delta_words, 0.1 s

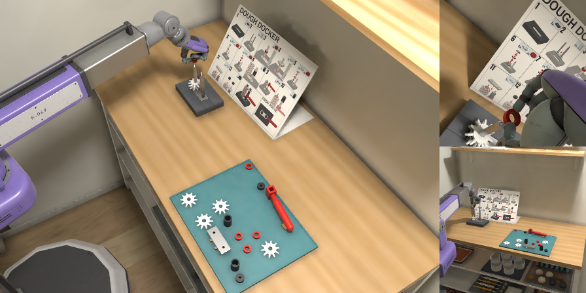R -86 1013 1206, -5 100 -2, 86 5 50, 3, tips 18 30 104, 18 63 104, 6 33 75, -8 29 69, -17 31 61. Base. Camera 1172, 0 78 63, 100 0 0

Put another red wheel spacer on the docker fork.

R down 2 tipaway 0 close 2t500501499i500498499m500500500r500500499l501500501
